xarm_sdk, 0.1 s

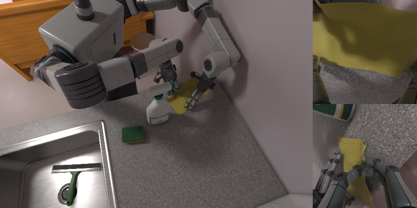R 543 -6 935, 47 -17 -87, -82 29 -50, 0, tips 0 -4 146, 12 9 147, -12 8 146. L 661 44 911, -2 -6 -100, 24 97 -6, 126, tips 0 103 125, 12 -102 129, -12 -102 129. Camera 664 -423 1602, -23 41 -88, 88 47 -1
right.set_servo_cartesian([542.6, -6.0, 935.3, -150.1, -0.1, -109.9])
right.set_gripper_position(0)
right.move_thumb(0.0, -4.1, 145.6)
right.move_index(11.5, 9.0, 146.6)
right.move_middle(-11.5, 8.3, 146.4)
left.set_servo_cartesian([661.5, 43.6, 911.0, -176.6, -0.1, 166.1])
left.set_gripper_position(850)
left.move_thumb(0.0, 102.6, 125.2)
left.move_index(11.5, -102.4, 128.9)
left.move_middle(-11.5, -102.0, 128.7)

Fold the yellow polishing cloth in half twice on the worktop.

right.set_servo_cartesian([543.0, -6.1, 935.2, -150.1, -0.1, -109.9])
right.move_thumb(0.0, 9.3, 138.8)
right.move_index(11.5, -0.6, 142.5)
right.move_middle(-11.5, -1.1, 142.5)
left.set_servo_cartesian([667.3, 38.5, 908.5, -176.0, -0.1, 166.0])
left.move_thumb(0.0, 101.4, 126.2)
left.move_index(11.5, -102.5, 129.0)
left.move_middle(-11.5, -101.9, 128.7)
